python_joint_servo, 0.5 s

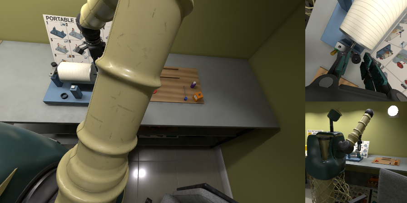R joints 140 10 40 113 -44 -47 118, 623 28 168, 0 0 -100, 83 56 0, 37. Torso joints 633. Base. Camera 156 -325 752, 51 4 -86, 27 -96 11
arm.servo_j([2.439, 0.171, 0.697, 1.981, -0.773, -0.823, 2.055])
arm.gripper.move(0.037)
torso.move(0.633)
base.move(0.000, 0.000, 0.000)

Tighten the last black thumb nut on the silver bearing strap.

arm.servo_j([2.290, 0.313, 0.887, 1.982, -1.017, -0.999, 1.088])
arm.gripper.move(0.033)
